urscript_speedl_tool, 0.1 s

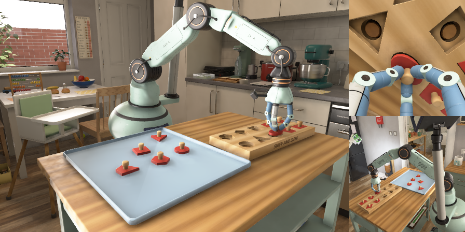R 377 277 873, 0 100 0, 58 0 81, 13, tips 0 -13 146, 12 7 146, -14 8 146. Base. Camera 1224, 0 26 97, 100 0 0

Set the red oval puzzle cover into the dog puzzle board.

speedl(in_tool([0.002, 0.000, 0.006, 0.00, 0.00, 0.00]), a=5)
rq_move(255)
set_thumb([0.000, 0.000, 0.000])
set_index([0.000, 0.000, 0.000])
set_middle([0.000, 0.000, 0.000])
set_base([0.000, 0.000, 0.00])
